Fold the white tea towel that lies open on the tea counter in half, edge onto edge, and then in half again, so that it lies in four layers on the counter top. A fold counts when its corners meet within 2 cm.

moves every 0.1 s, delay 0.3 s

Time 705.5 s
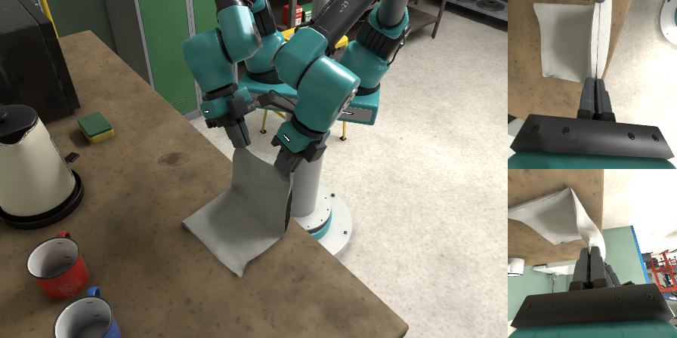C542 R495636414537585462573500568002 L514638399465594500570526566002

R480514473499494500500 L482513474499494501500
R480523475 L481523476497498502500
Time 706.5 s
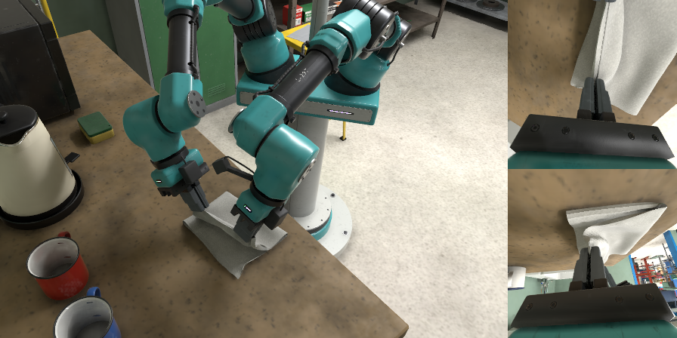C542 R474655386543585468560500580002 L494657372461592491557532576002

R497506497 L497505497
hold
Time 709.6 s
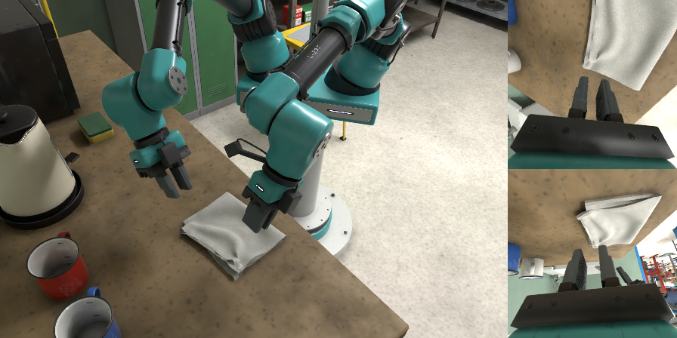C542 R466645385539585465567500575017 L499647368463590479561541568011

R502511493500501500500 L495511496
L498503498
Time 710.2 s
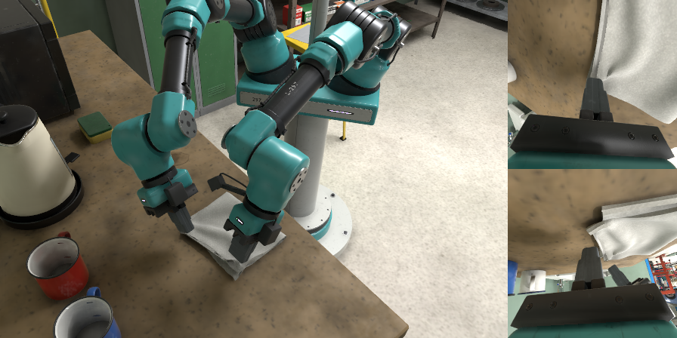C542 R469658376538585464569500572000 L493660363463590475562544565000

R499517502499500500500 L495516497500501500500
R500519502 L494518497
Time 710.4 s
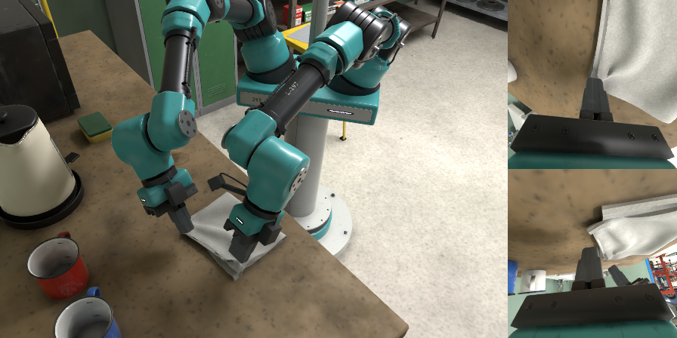C542 R469658376538585464569500572000 L493660363463590475562544565000

R501516502 L496514497
R501511500 L497510498
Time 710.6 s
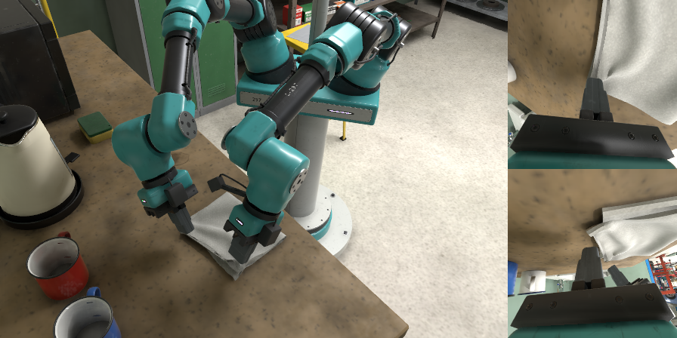C542 R469659376538585464569500572000 L492661362463589475562544565000

R501507499 L498505498
L498505499
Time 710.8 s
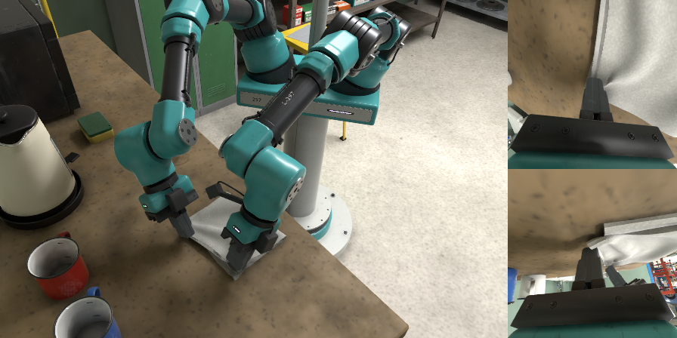C542 R469664377538585463569500572000 L491665362463590475563544564000

hold
hold
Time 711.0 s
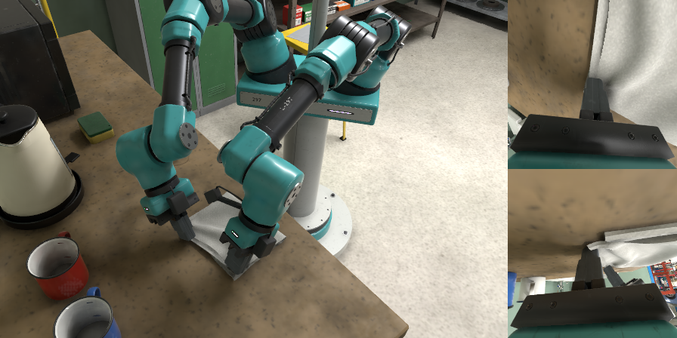C542 R469665377538584462569501572000 L491667361463589475563544564000

R501506500
hold
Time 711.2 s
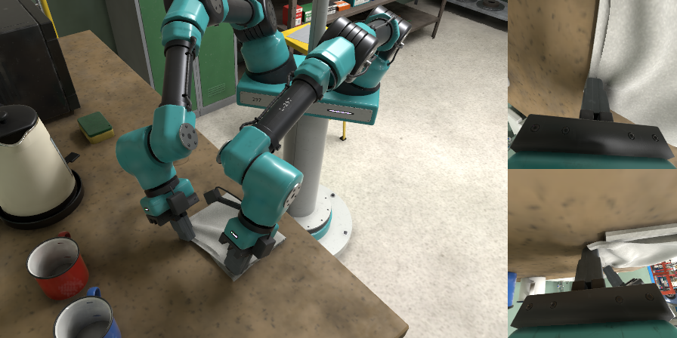C542 R469665377538585463569500572000 L490667361463589475563544564000

hold
R501506501
R500504503
R499504505
R499503506
R499503506
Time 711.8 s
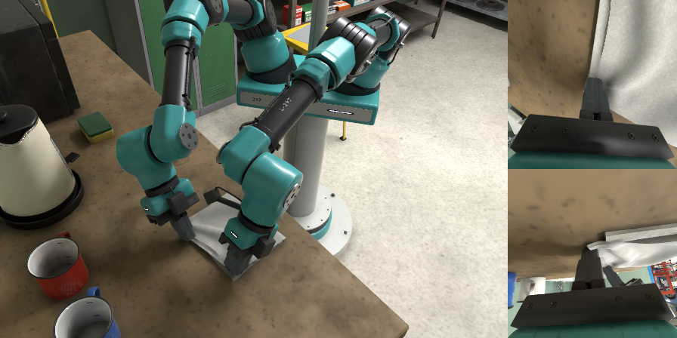C542 R469665377538585463569501572000 L490667361463589474563544564000

R498503506
hold
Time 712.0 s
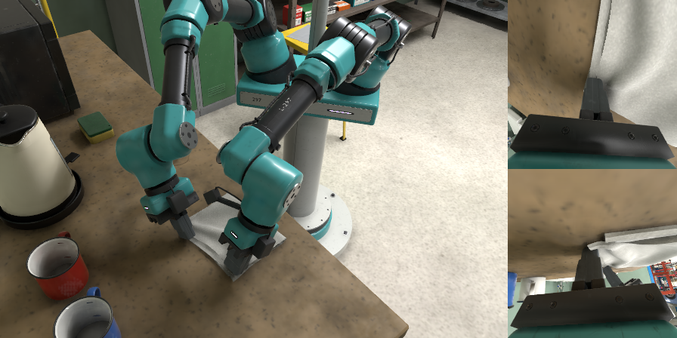C542 R468665378538585463569501572000 L490667361463589475563544564000

R499502502
hold
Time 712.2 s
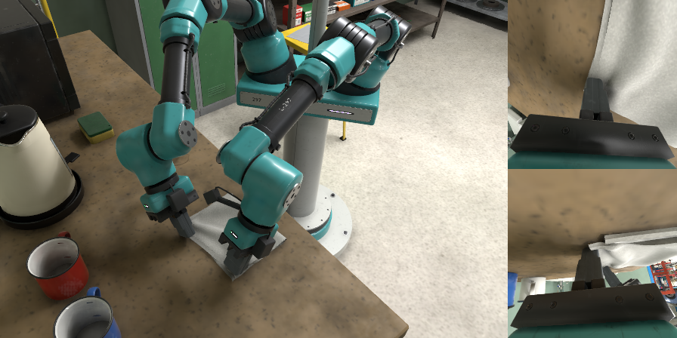C542 R468665379538584462569501572000 L490667361463589475563544564000

hold
hold
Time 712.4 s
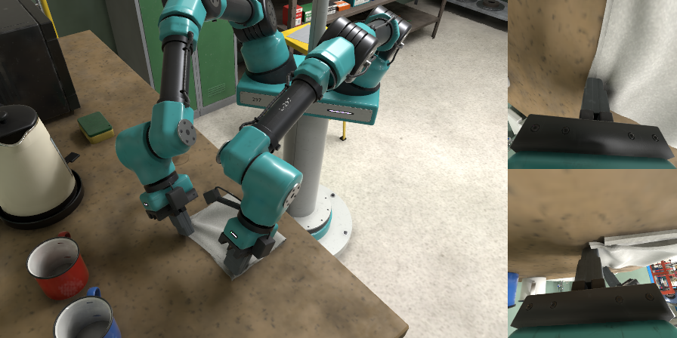C542 R468665380538584462569501572000 L490667361463589475563544564000

R502503502
R503503503
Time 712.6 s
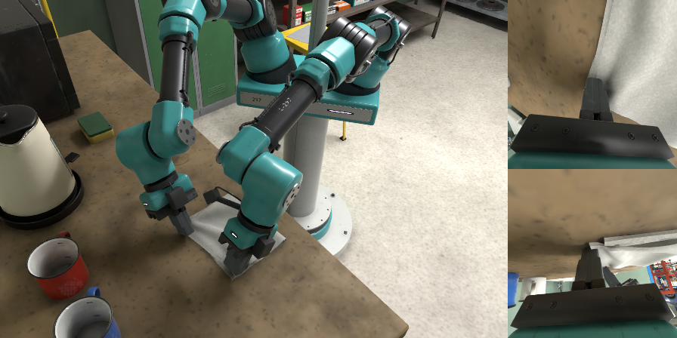C542 R467665380538584462569501572000 L490667361463589475563544564000

R503502503
R503500503 L500503500
R502491503 L501493501
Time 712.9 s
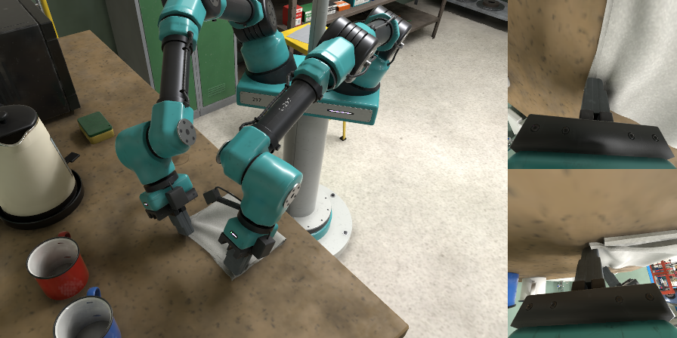C542 R468665380538584462569501572000 L490667361463589475563544564000

R499479504500500500515 L503481502500500499515
R496466512 L510467506
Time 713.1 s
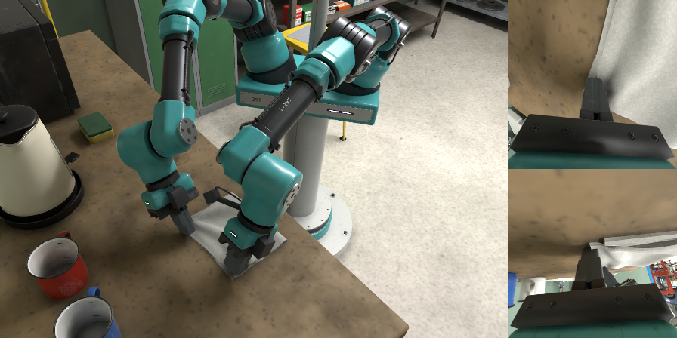C542 R468665381538584463569501572000 L490667361463589475563544564000

R493462521501500500535 L519461511500500500538
R490461529 L528460516
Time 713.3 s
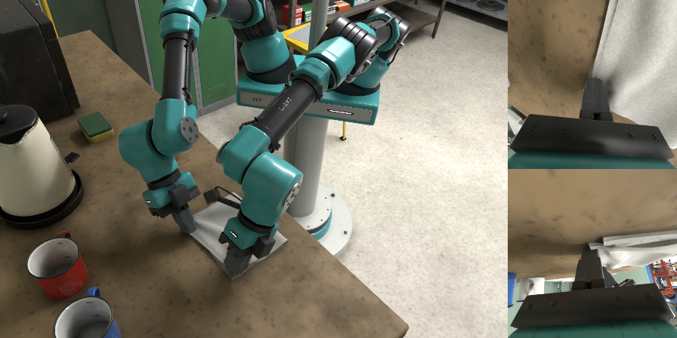C542 R469664381538585463569500572000 L490666361463590475563544564000

R487466534500500500536 L532466518501500500540
R487473535 L532473519501500500540
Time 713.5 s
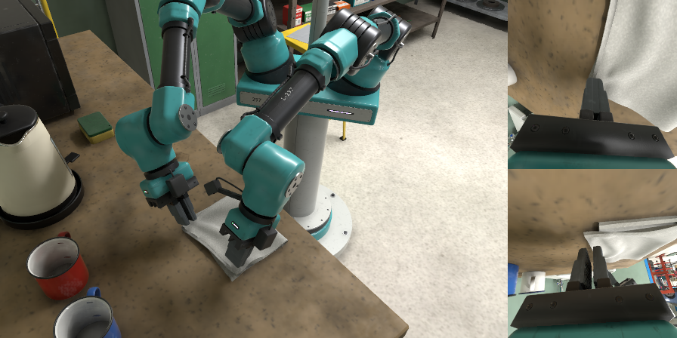C542 R468657384538585463569500572012 L492660362464590475563544564000

R488480534500500500531 L531480518500500500540
R490487528 L525487515500500500540
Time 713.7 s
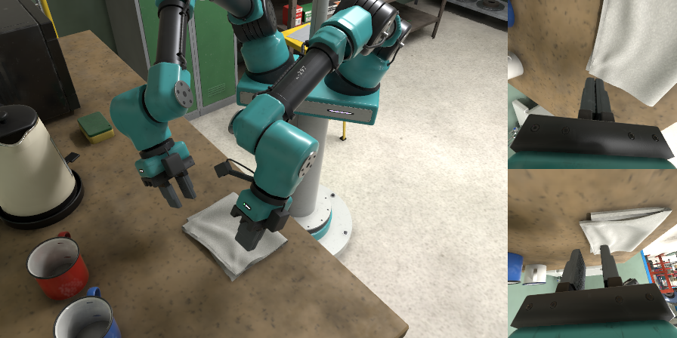C542 R466648390538585463569500572030 L498651366463589474563544564005

R492492521 L520492511501500500538
R496496511 L511496506
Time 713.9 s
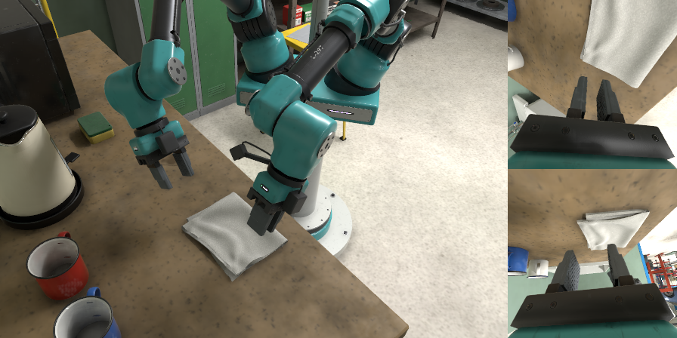C542 R462642397538584462570501572048 L505644370463590475563544565023

R499499504
hold
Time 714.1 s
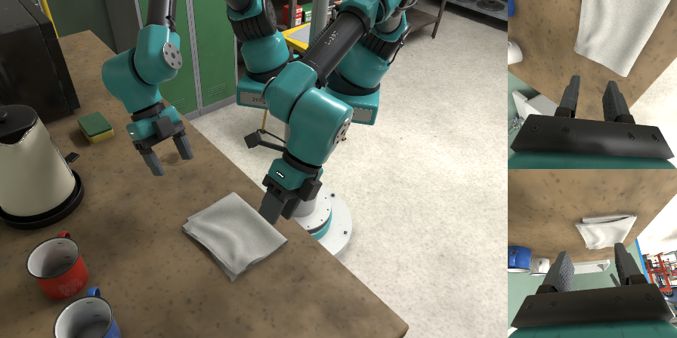C542 R460639404538584462570501572066 L511641373463589474562544564041

hold
R508500497503500502492 L499501501503502501492
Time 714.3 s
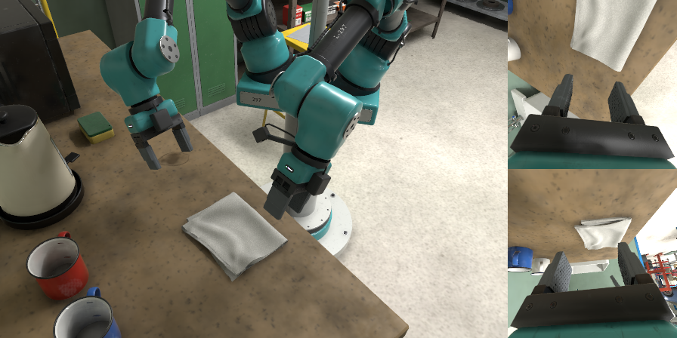C542 R459638407538584462570501572070 L514640375463589475562544565059

R518501495506501505476 L499503502506504503476
R528504493509501508500 L499506503510506505500
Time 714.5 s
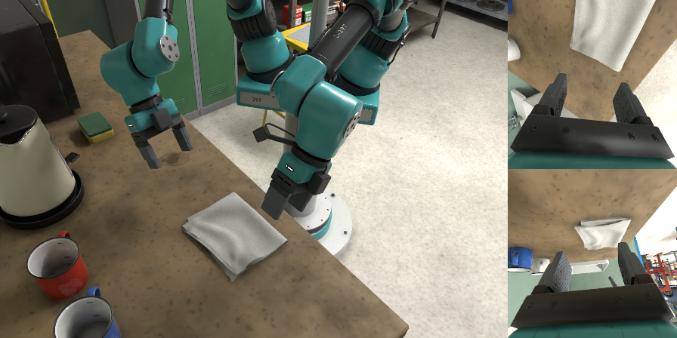C542 R459638407538585462570501572070 L514640375463590475562544565070

R533507493511502510470 L498508505513507506473
R537513491512502511500 L497512505514508507500
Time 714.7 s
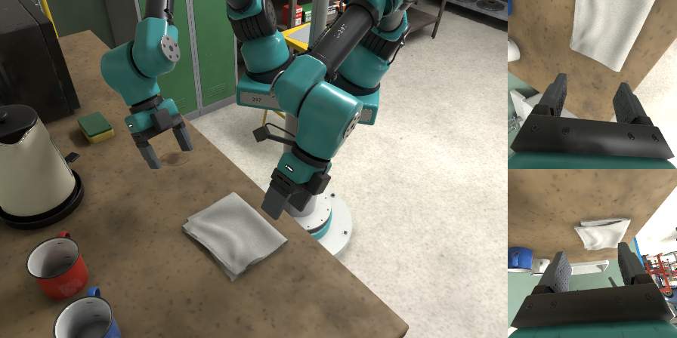C542 R460638407537586464570500572070 L513640375462590477563543565066

R536518492511502510473 L497516505514508507476
R536524492511502510500 L498520505514508507500
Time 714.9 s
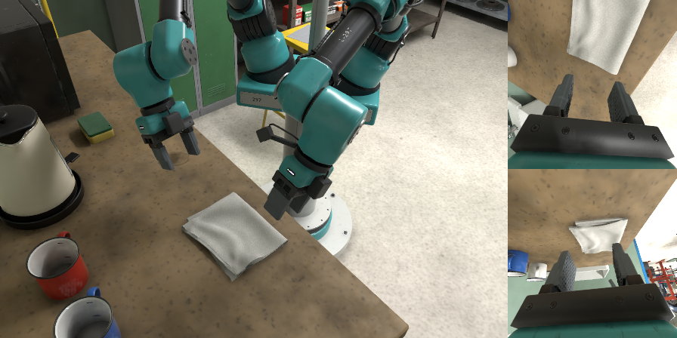C542 R466639405532590469570500571051 L513641376458590485564541565048

R534527492511502510483 L498522505513508507486
R530529493509501509500 L499523504512506506500
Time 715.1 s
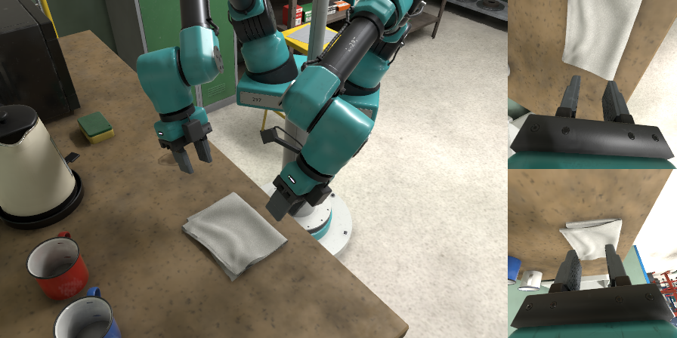C542 R474641404524594477571499570033 L512644377453588496566537565031

R524527495507501507493 L498522504509505504493
R519523496506501505500 L499518502507504503500
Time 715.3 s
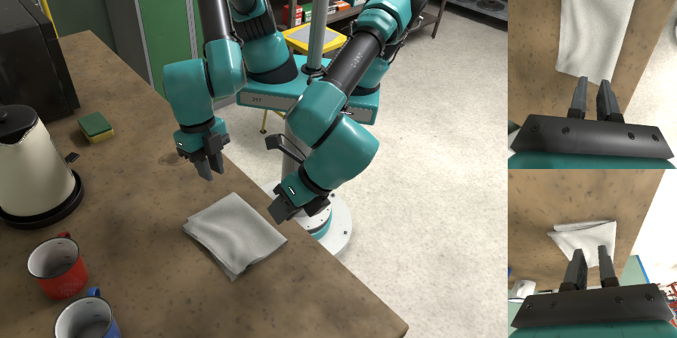C542 R481646402516597484572499569016 L512648378449586508568534565015

R514520497504500504500 L499515502506503503500
R507517499502500502500 L500516501
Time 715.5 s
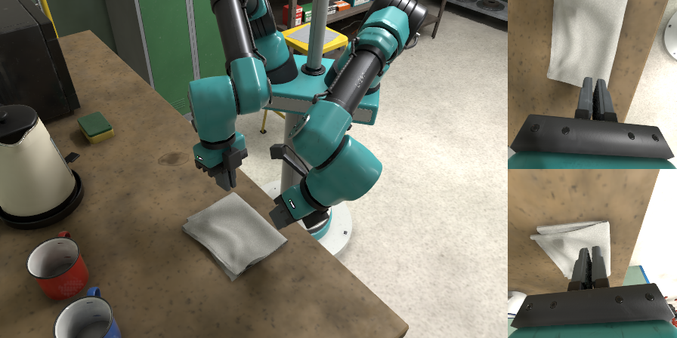C542 R488653401509599491573500568005 L511653379445582519569532565006

R502515500 L500518500
R500514500 L500516500
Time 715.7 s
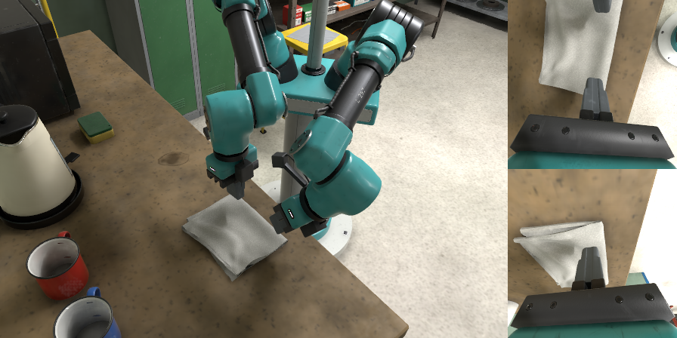C542 R493658400505600496574499568000 L511657380444579525571530564000

R500510500 L500511500
L500506500
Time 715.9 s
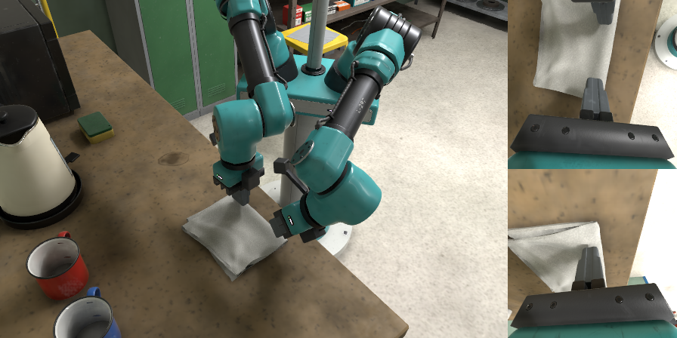C542 R495661400503600498574500568000 L511660380443578527571529564000

R500501500
hold
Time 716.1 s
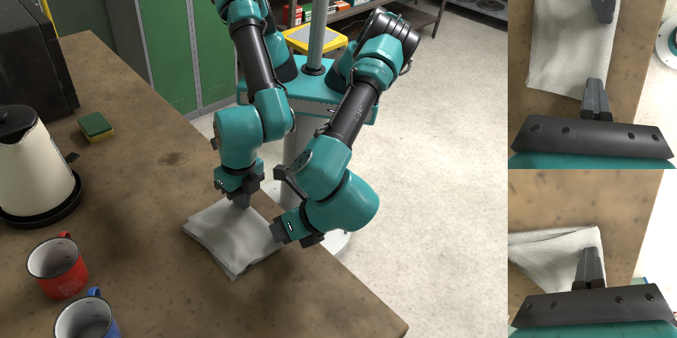C542 R495665400503600498574500568000 L511664380443578527571529564000

hold
R501500501500502500500
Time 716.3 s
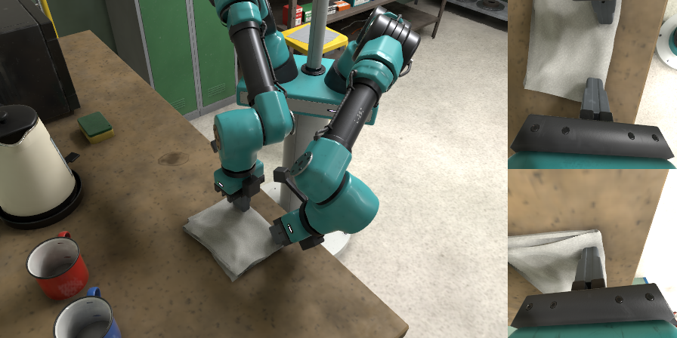C542 R495666400503600498574500568000 L511665380443577527571530564000

R502500502500503500500
R503500502500504500500
R503500502500504500500
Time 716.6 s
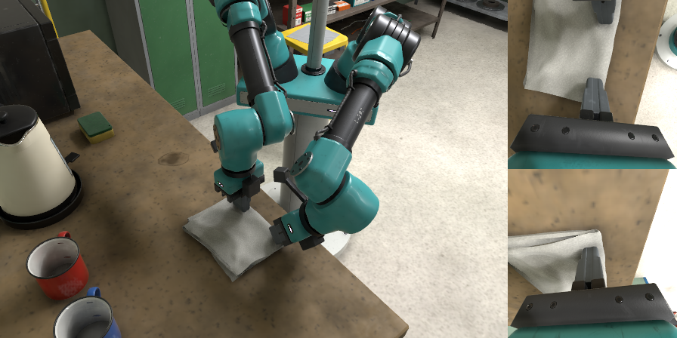C542 R495666400503600498574500568000 L511665380443577527571530564000

R502500502
hold
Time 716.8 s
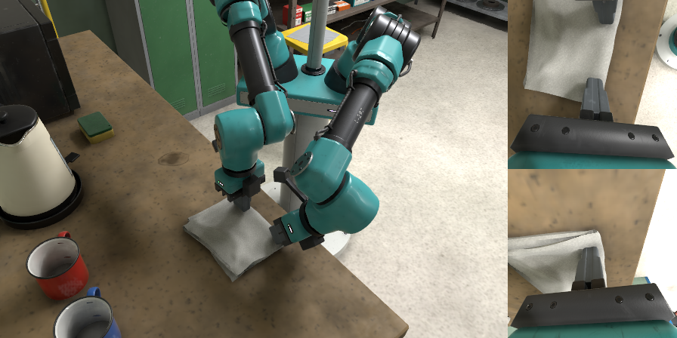C542 R495666400503600497575500566000 L511665380443577527571530564000

hold
hold
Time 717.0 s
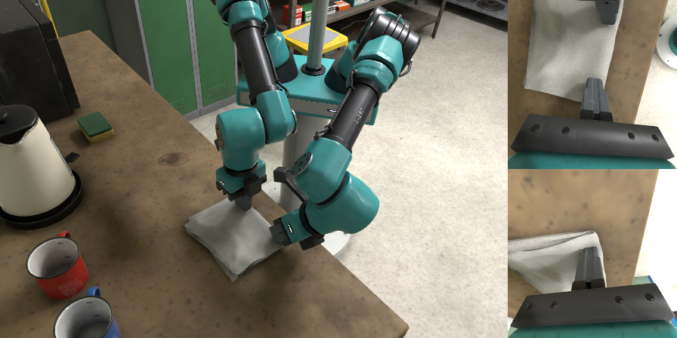C542 R496666401503600497577500563000 L511665380443577527571530564000

R497491497 L497494498
R492482494499500499500 L494486494499500499500
R482478486494499495500 L485482485491497496500
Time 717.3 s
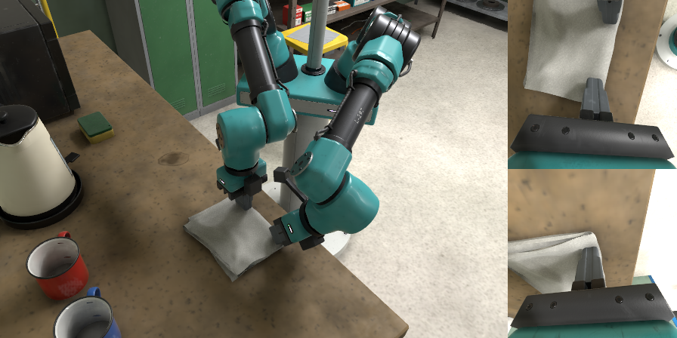C542 R496666401503600497578500563000 L511665380443577527571530564000

R474481478488498490500 L478485475482494493500
R466486474484498487500 L473490469477494491500
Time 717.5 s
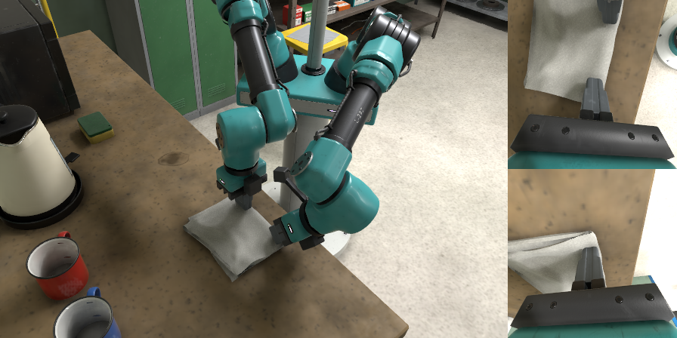C542 R496665400503600497578500563000 L511664379443577527571529564000

R463492471483497486500 L471497466476493491500
R464499472484497487500 L471504468478493491500
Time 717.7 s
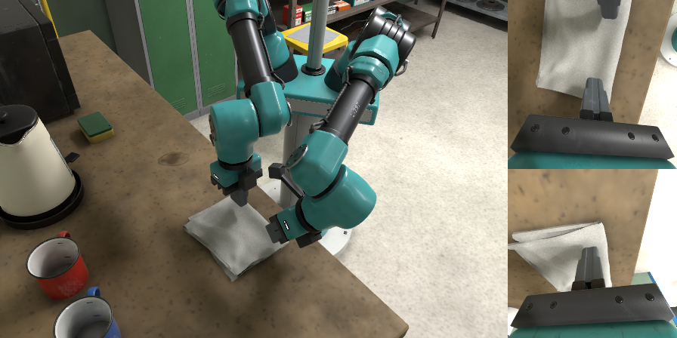C542 R492660398506600494577500564000 L508660376445580522570531564000

R469504476486498489500 L474508471481494492500
R475506481489499491500 L479508477484495494500
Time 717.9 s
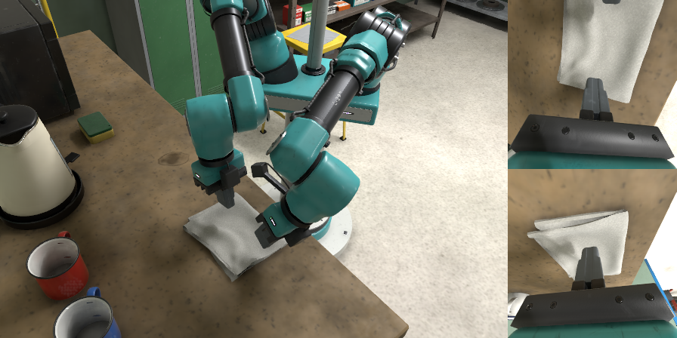C542 R485656392516597483576499565000 L503658370450586506570536561000

R481507485492499494500 L484509483487496496500
R490511493495499497500 L493512490493498498500
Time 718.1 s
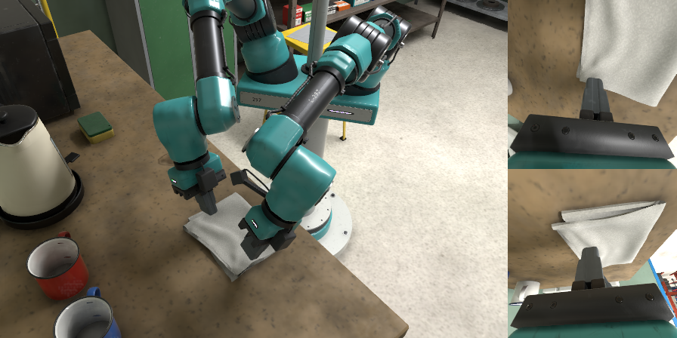C542 R478656385526592472574499567000 L497658363456589490570541559000

R495516499 L497516496
R499515501 L500515499
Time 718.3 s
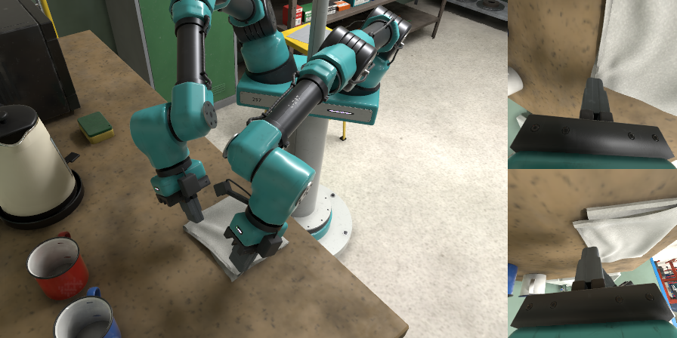C542 R472657381533588465574500568000 L492661358461589478570544556000

R499512501 L500512499
R499509501 L500509500
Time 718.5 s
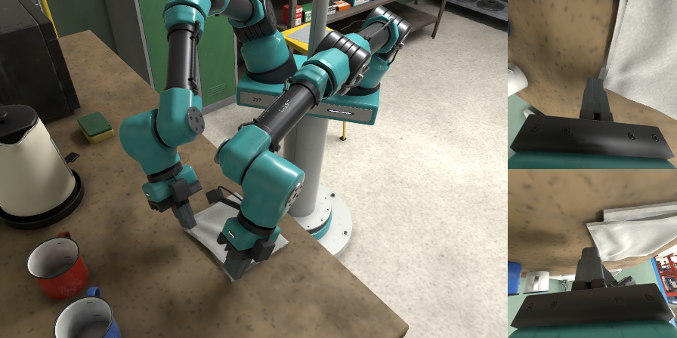C542 R469659379535585461573500568000 L490663355463589472570546555000

R500506501 L500507500
R500503500 L500507500
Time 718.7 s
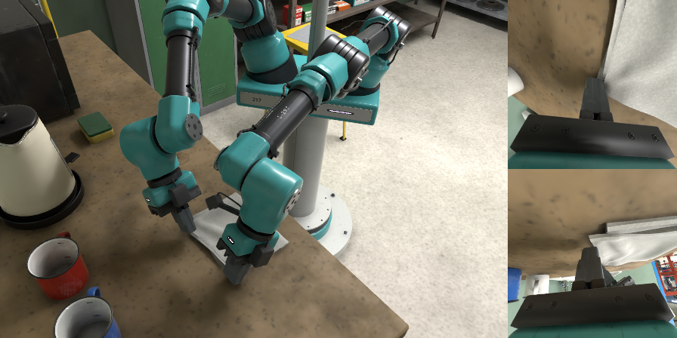C542 R469663379536585461573501568000 L490666355463589472570546554000

hold
hold
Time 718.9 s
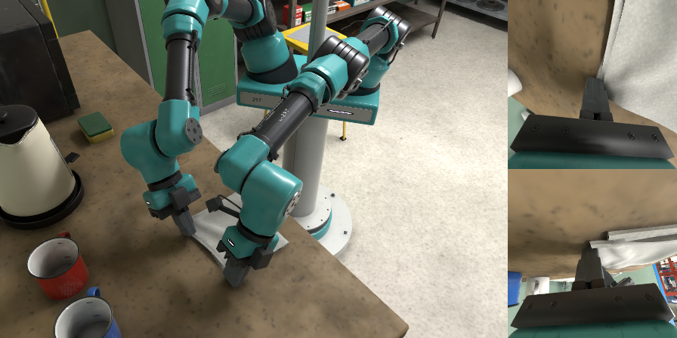C542 R469665379536585461573500568000 L490667355463588471570547554000

hold
R499502502500501500500
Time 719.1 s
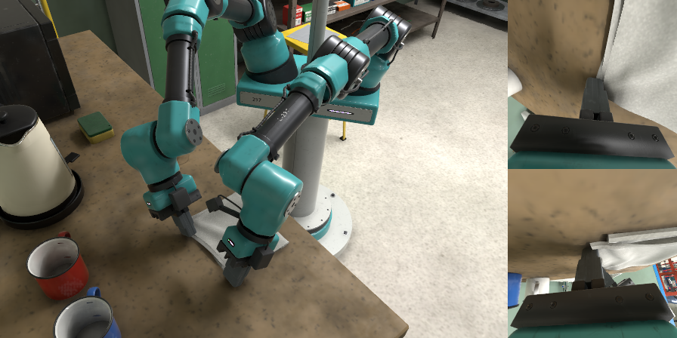C542 R469665379536585461573501568000 L490667355463588472570547554000

R499502504500502500500
R499502506501503500500
R499502507501504500500
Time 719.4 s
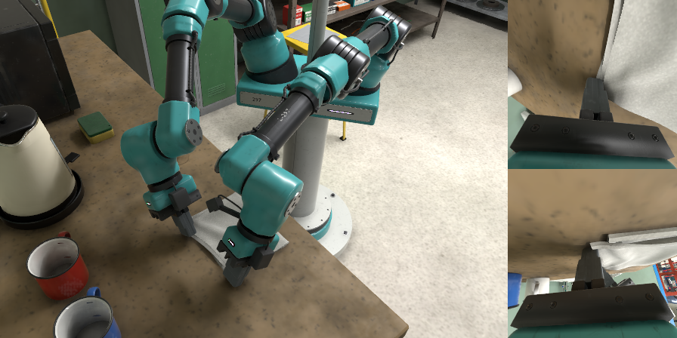C542 R469665379536585461573500568000 L490667355463588472570547554000

R499502506500504500500
R500502506
